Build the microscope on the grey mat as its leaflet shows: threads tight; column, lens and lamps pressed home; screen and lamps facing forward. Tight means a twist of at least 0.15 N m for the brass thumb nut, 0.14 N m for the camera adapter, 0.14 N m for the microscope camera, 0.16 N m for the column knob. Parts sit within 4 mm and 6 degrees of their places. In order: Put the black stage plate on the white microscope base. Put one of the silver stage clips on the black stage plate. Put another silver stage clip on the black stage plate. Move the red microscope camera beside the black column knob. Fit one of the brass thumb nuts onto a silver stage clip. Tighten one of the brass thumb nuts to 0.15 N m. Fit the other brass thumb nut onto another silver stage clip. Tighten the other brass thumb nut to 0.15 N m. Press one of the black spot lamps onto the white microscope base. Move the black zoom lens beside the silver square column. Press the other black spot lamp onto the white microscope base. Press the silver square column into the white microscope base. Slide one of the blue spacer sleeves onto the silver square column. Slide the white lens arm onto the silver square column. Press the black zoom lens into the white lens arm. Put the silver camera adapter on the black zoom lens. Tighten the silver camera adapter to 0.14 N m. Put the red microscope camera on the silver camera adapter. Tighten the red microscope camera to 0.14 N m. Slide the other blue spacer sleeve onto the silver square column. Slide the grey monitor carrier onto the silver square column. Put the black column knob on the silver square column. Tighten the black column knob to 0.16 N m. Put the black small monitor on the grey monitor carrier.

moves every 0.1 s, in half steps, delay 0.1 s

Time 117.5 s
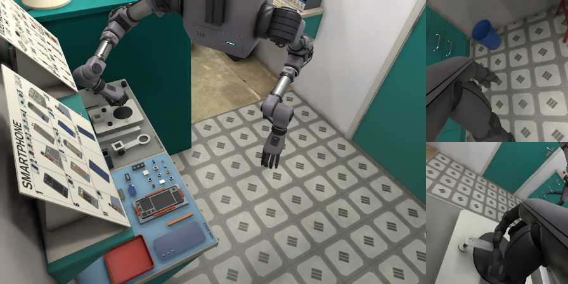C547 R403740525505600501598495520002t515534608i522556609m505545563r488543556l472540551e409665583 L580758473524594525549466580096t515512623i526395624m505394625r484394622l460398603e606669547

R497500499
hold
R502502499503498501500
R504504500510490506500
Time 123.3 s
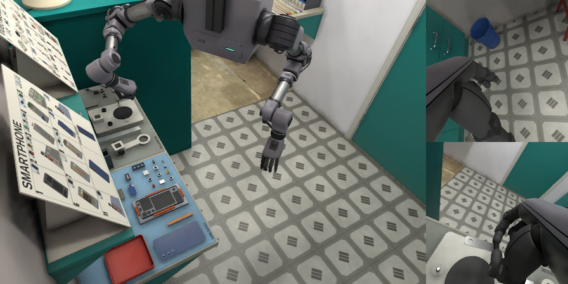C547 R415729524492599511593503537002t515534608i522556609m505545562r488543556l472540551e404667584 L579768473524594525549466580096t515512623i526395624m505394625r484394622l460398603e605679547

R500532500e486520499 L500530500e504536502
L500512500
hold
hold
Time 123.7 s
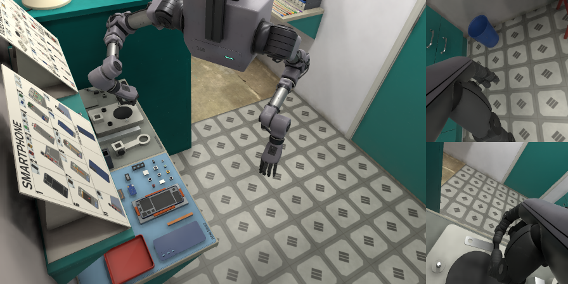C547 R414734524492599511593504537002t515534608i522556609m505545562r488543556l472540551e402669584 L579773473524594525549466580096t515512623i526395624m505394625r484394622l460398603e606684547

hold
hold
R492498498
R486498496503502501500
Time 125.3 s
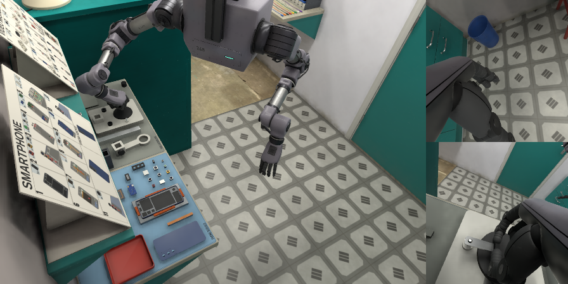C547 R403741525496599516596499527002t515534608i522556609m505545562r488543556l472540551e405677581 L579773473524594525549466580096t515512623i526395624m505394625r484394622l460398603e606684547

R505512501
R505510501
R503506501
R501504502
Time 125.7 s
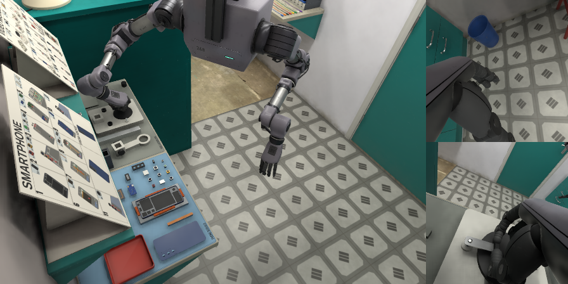C547 R404743525496599516596499527002t515534608i522556609m505545562r488543556l472540551e407680581 L580773473524594525549466580096t515512623i526395624m505394625r484394622l460398603e606684547

hold
R498502501
hold
R499502498
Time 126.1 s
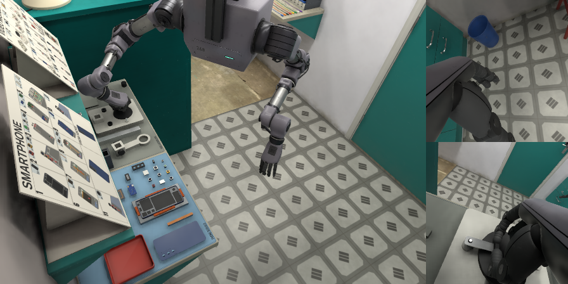C547 R404744525496599516596499527002t515534608i522556609m505545562r488543556l472540551e407680581 L580773473524594525549466580096t515512623i526395624m505394625r484394622l460398603e606684547

hold
R501502497
R500502500
R498504501
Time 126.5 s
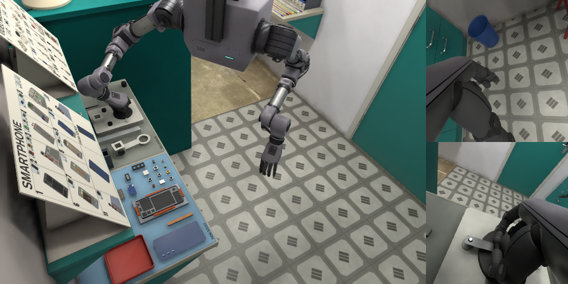C547 R404744525496599516596499527002t515534608i522556609m505545562r488543556l472540551e408681581 L580773473524594525549466580096t515512623i526395624m505394625r484394622l460398603e606684547

R498506501
R500506500
R500504500
hold
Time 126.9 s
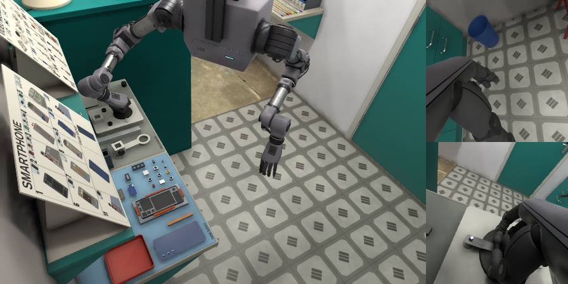C547 R404745525496599516596499527002t515534608i522556609m505545562r488543556l472540551e409682581 L580773473524594525549466580096t515512623i526395624m505394625r484394622l460398603e606684547

hold
R500494500
R500488500
R500486500
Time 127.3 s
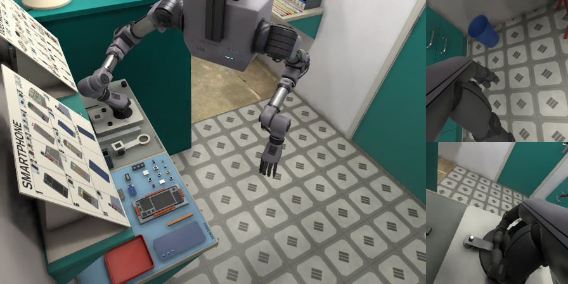C547 R404745525496599516596499527002t515534608i522556609m505545562r488543556l472540551e408681581 L580773473524594525549466580096t515512623i526395624m505394625r484394622l460398603e606684547

R500490500
R500494500
hold
hold
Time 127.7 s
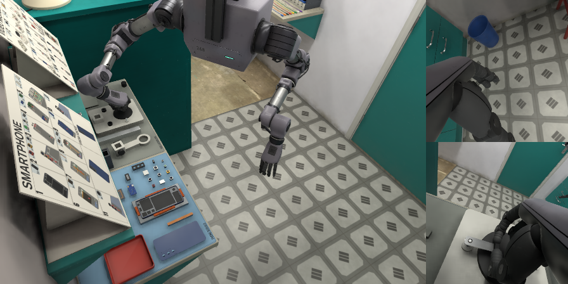C547 R404743525496599516596499527002t515534608i522556609m505545562r488543556l472540551e406679581 L580773473524594525549466580096t515512623i526395624m505394625r484394622l460398603e606684547

hold
R500498500
R500496500
R497494499
R497494499
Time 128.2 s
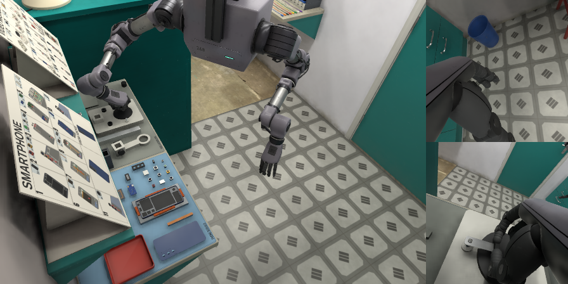C547 R404742525496599516596499527002t515534608i522556609m505545562r488543556l472540551e405678581 L580773473524594525549466580096t515512623i526395624m505394625r484394622l460398603e606684547

hold
hold
hold
R503506501
R504510500
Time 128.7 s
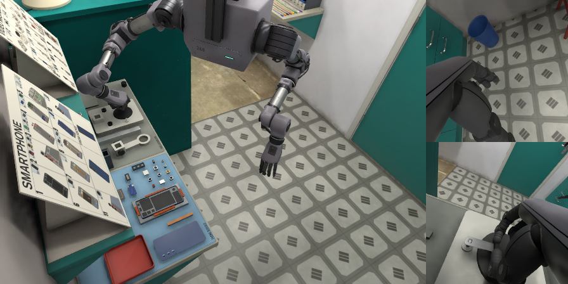C547 R403742525496599516596499527002t515534608i522556609m505545562r488543556l472540551e406678582 L580773473524594525549466580096t515512623i526395624m505394625r484394622l460398603e606684547

R507510500
R505508501
hold
R503502501
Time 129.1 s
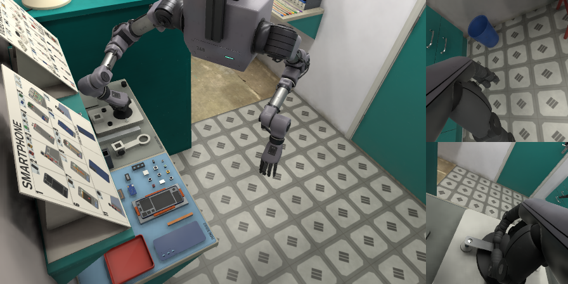C547 R405744525496599516596499527002t515534608i522556609m505545562r488543556l472540551e407680582 L580773473524594525549466580096t515512623i526395624m505394625r484394622l460398603e606684547

R501502502
R498502501
R497502499
R498502497
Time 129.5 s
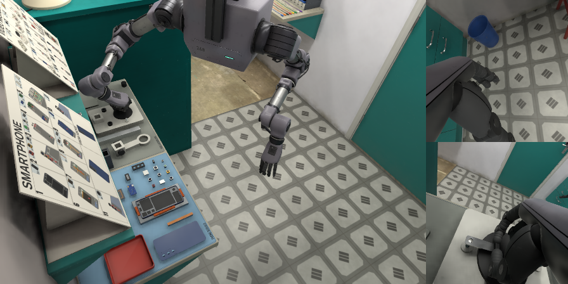C547 R404744525496599516596499527002t515534608i522556609m505545562r488543556l472540551e408681581 L580773473524594525549466580096t515512623i526395624m505394625r484394622l460398603e606684547

R501502497
hold
R502504499
R500506500
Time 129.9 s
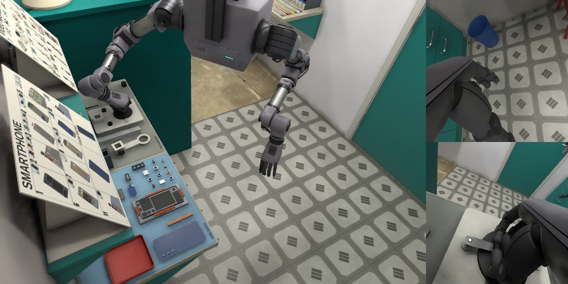C547 R404745525496599516596499527002t515534608i522556609m505545562r488543556l472540551e408682581 L579773473524594525549466580096t515512623i526395624m505394625r484394622l460398603e606684547

R500508500
R499508498
hold
hold
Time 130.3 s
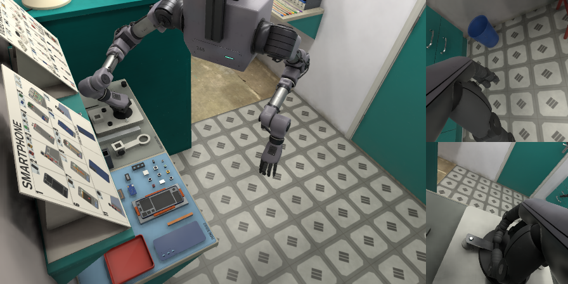C547 R404746525496599516596499527002t516534608i522556609m505545562r488543556l472540551e409683581 L579773473524594525549466580096t515512623i526395624m505394625r484394622l460398603e606684547

R500498500
R500494500
R500490500
R500488500
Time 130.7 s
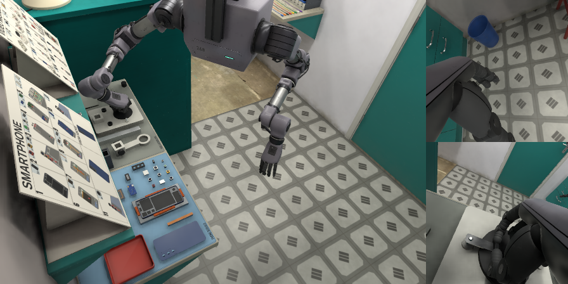C547 R404745525496599516596499527002t515533608i522556609m505545562r488543556l472540551e408681581 L580773473524594525549466580096t515512623i526395624m505394625r484394622l460398603e606684547

hold
hold
hold
R497494502488500491500
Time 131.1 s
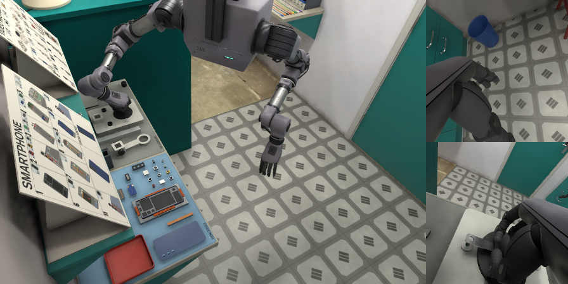C547 R404744525496599516596499527002t515534608i522556609m505545562r488543556l472540551e407680581 L580773473524594525549466580096t515512623i526395624m505394625r484394622l460398603e606684547

R492486502476500486500
R488484503474500487500
R493488500479500487500
R499494498488502491500
